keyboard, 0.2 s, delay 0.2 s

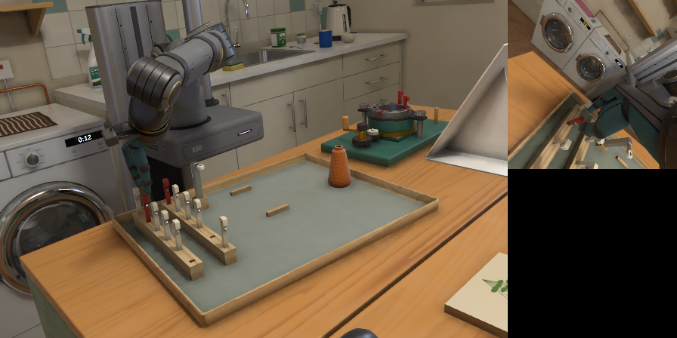R -225 299 744, 0 100 0, -57 0 82, 12, tips 12 22 105, 12 57 105, 6 36 63. Base. Camera 1264, -3 36 93, 100 9 0

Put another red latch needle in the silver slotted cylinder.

> a1 f11 s2 e1 x1
